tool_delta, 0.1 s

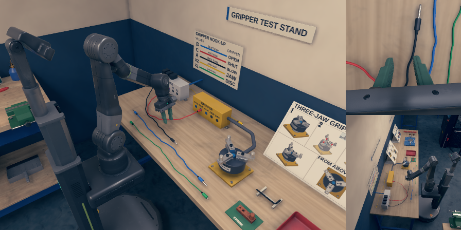R -41 811 1081, 15 98 -14, -69 0 -73, 34. Base. Camera 1764, -1 59 81, 100 2 0

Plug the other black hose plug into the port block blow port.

R534520524497500513500 B500500500
